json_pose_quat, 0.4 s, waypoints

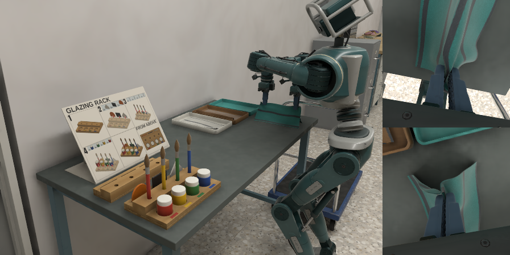R 400 -152 92, 0 1 -100, -5 -100 -1, 2. L 222 -141 96, 0 0 -100, -5 -100 0, 8. Base. Camera -254 1583 614, 52 -78 -35, -83 -55 -1
{"right": {"position": [0.400, -0.152, 0.092], "rotation": [0.003, -1.000, 0.023, 0.000], "gripper": 0.002}, "left": {"position": [0.222, -0.141, 0.096], "rotation": [0.002, 1.000, -0.023, 0.000], "gripper": 0.008}, "base": [0.000, 0.000, 0.000]}

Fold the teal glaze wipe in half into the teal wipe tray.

{"right": {"position": [0.411, -0.155, 0.134], "gripper": 0.000}, "left": {"position": [0.233, -0.145, 0.137], "rotation": [0.000, 1.000, -0.022, 0.000], "gripper": 0.004}}
